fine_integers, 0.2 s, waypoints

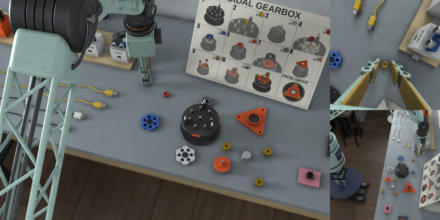R 938 39 28, -1 0 -100, 95 31 0, 36. Camera 158 -328 1204, 48 19 -86, 29 -96 -6
93776,3935,2800,-18421,-25369,13,3559

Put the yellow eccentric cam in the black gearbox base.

93770,3934,2400,-18484,-25457,-24,3559
